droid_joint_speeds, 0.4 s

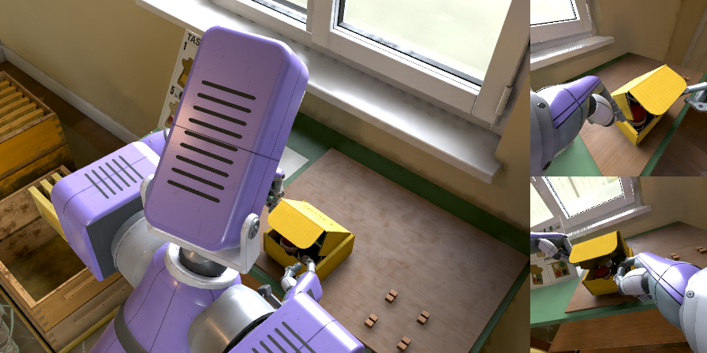R joints 32 31 -63 139 -17 -62 104, 324 75 86, 13 78 -62, 99 -16 0, 0, tips 33 78 94, 29 110 121, 5 40 64, -10 37 59. L joints 27 54 1 122 78 -68 15, 417 208 122, -16 -44 -88, -94 35 0, 0, tips 9 -51 121, 19 -40 121, 6 -45 63, -10 -43 56. Torso joints 413. Base. Camera -141 -379 1071, 47 51 -72, 74 -67 0

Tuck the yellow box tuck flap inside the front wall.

[0.06, -0.32, -0.10, -0.23, -0.10, -0.08, -0.04, 1.00, 0.000, 0.000, 0.000, 0.000, 0.000, 0.000, 0.000, 0.000, 0.000, 0.000, 0.000, 0.000, 0.00, 0.00, 0.00, 0.00, 0.00, 0.00, 0.00, 1.00, 0.000, 0.000, 0.000, 0.000, 0.000, 0.000, 0.000, 0.000, 0.000, 0.000, 0.000, 0.000, 0.000, 0.000, 0.000, 0.000]
